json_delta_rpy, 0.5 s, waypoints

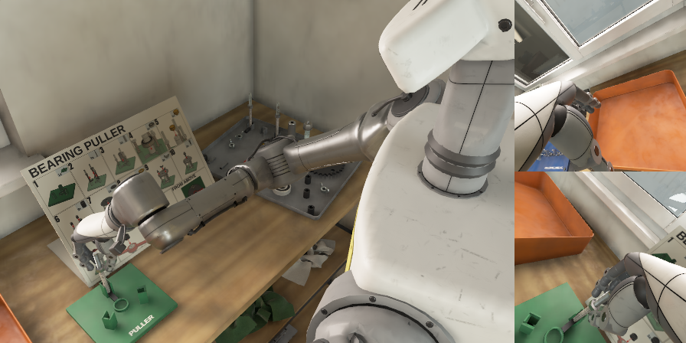R 637 -2 115, 5 2 -100, 98 17 5, 20, tips 16 33 134, 26 69 136, 6 67 135, -11 46 61. L 596 375 341, 0 0 -100, -99 -11 0, 104, tips 9 10 133, 25 -112 135, 6 -113 135, -11 -113 131. Base. Camera 88 408 854, 33 -70 -63, -91 -42 0

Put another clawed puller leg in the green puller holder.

{"right": {"position": {"x": -5.4, "y": -42.7, "z": 71.2}, "rotation": {"roll": 0.3, "pitch": 0.6, "yaw": -1.6}, "grip": 0.29, "thumb": {"thumb_x": -0.6, "thumb_y": -4.8, "thumb_z": 0.0}, "index": {"index_x": 0.0, "index_y": 4.0, "index_z": 0.0}, "middle": {"middle_x": 1.0, "middle_y": 6.1, "middle_z": 0.0}, "ring": {"ring_x": 0.0, "ring_y": -2.9, "ring_z": 9.7}}, "left": {"position": {"x": -0.1, "y": 0.5, "z": -0.1}, "rotation": {"roll": 0.1, "pitch": 0.0, "yaw": 0.0}}, "base": {"forward": 0.1, "left": -0.2, "turn_left": 0.0}}
